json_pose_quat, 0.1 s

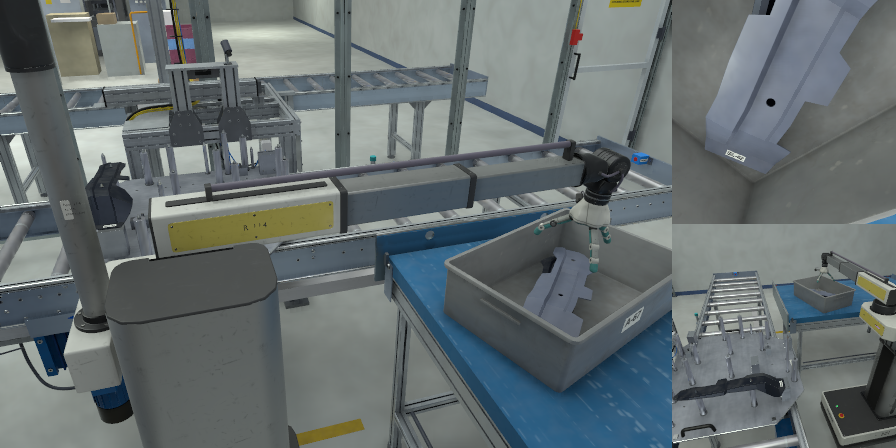R 79 -967 205, 3 8 -100, -79 -61 -7, 142, tips 0 -109 127, 95 55 129, -95 55 129. Camera -822 -36 890, 85 -24 -47, -28 -96 0
{"arm": {"position": [0.079, -0.967, 0.205], "rotation": [0.043, -0.898, 0.439, 0.004], "gripper": 0.142, "thumb": [0.000, -0.109, 0.127], "index": [0.095, 0.055, 0.129], "middle": [-0.095, 0.055, 0.129]}}

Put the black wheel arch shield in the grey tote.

{"arm": {"position": [0.079, -0.968, 0.233], "thumb": [0.000, -0.109, 0.128], "middle": [-0.096, 0.055, 0.129]}}
